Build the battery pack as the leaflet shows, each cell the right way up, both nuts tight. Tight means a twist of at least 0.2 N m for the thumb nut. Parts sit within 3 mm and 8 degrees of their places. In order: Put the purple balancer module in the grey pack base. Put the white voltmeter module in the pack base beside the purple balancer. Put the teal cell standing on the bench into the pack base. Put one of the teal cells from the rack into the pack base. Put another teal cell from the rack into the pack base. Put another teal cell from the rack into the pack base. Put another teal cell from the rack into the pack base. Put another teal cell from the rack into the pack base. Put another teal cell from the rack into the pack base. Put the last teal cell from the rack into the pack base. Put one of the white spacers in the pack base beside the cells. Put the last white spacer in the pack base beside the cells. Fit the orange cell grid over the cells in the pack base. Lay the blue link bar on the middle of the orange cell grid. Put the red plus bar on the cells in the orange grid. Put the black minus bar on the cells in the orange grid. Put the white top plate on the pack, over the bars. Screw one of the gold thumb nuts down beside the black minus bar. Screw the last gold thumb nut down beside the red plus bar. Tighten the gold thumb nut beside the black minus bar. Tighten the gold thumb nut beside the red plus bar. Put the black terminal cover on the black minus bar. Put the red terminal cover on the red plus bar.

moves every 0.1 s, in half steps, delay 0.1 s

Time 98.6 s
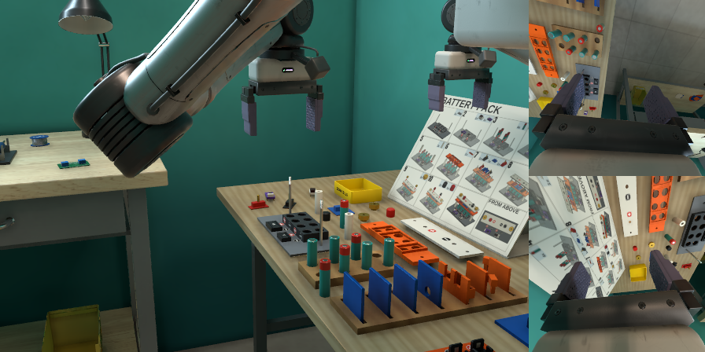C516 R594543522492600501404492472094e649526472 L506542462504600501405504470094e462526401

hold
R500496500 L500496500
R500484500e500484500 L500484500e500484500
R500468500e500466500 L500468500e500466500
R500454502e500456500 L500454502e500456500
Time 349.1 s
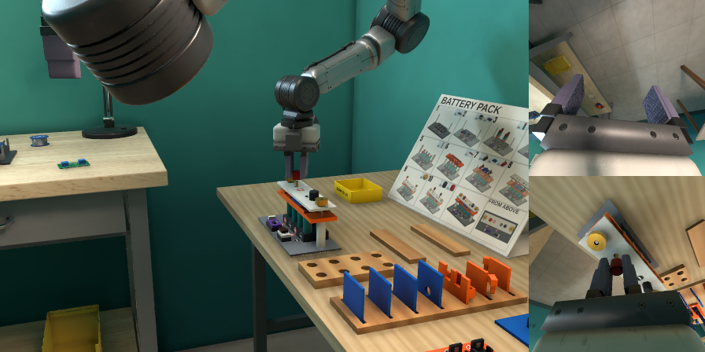C516 R520582543506600495597492475019e578502580 L443516428501600504478504402094e474500360

R502512500
R502512498
R502514498
R502518498
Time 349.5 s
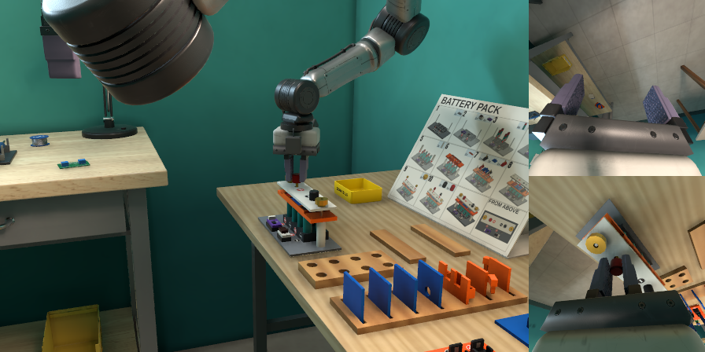C516 R520583543506600495597492475019e578503579 L443516428501600504478504402094e474500360

R500512500
hold
hold
hold
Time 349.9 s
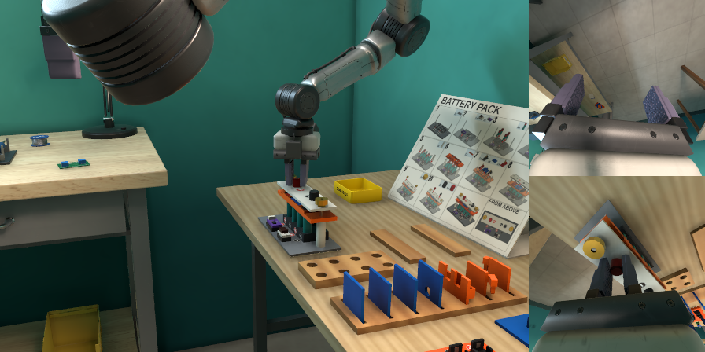C516 R520586543506600494597493475019e578504579 L443516428501600504478504402094e474500360

R500502500500500500514
R500500500500500500507
hold
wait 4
R500486500
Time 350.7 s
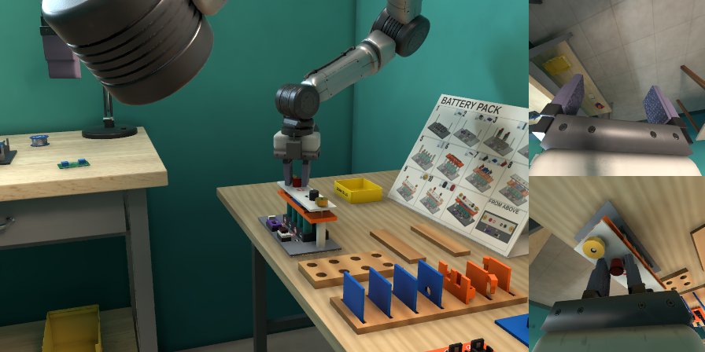C516 R520586543506600495597493475026e578504579 L443516428501600504478504402094e474500360

R500468500500500500540
R500440502500500500540
R500418502500500500540
R500406502500500500540
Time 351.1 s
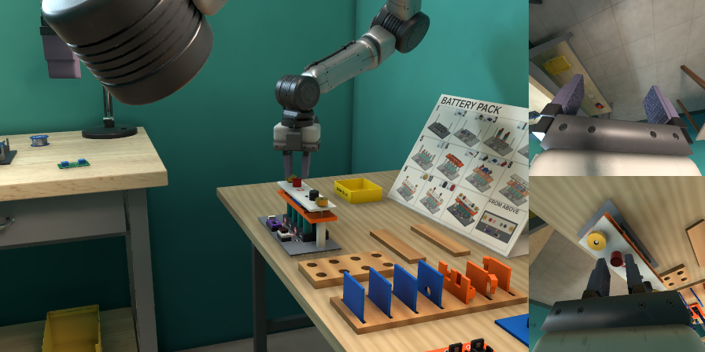C516 R520579543506600495597493475030e578501581 L443516428501600504478504402094e474500360

R500408500500498498540
R498430498500500498540
R498458498500500500537
R500482500
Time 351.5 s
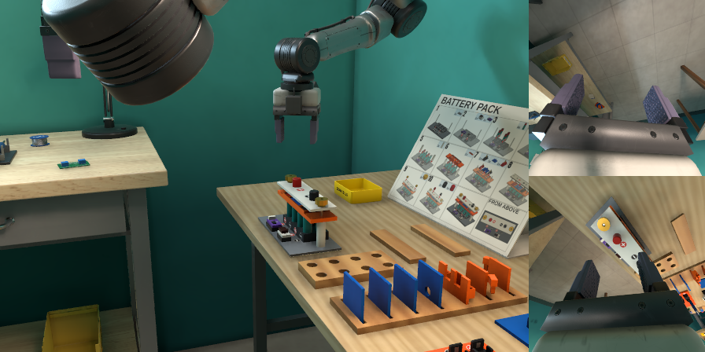C516 R520562543506600495597493476062e578492587 L443516428501600504478504402094e474500360

hold
hold
hold
R500500498
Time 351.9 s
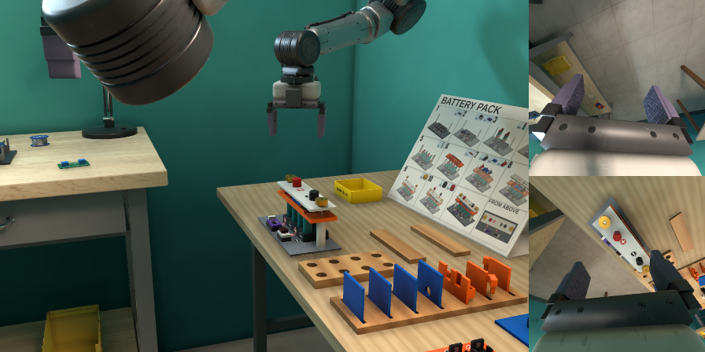C516 R520558543506600495597493475094e578491588 L443516428501600504478504402094e474500360

hold
hold
hold
hold
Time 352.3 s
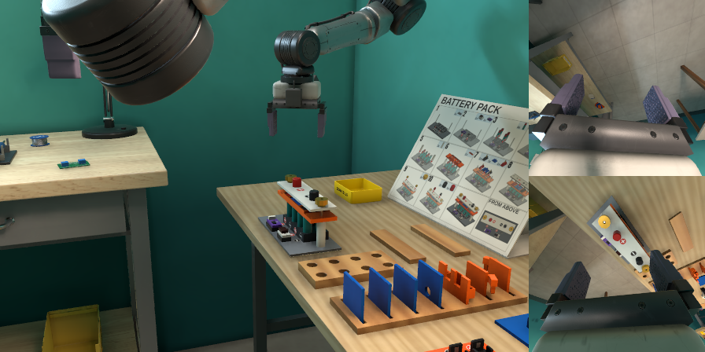C516 R520558543506600495597493475094e578491588 L443516428501600504478504402094e474500360

hold
hold
hold
hold
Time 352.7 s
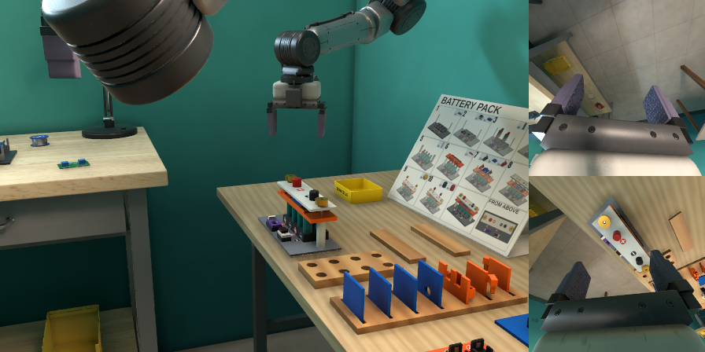C516 R520558543506600495597493475094e578491588 L443516428501600504478504402094e474500360

done
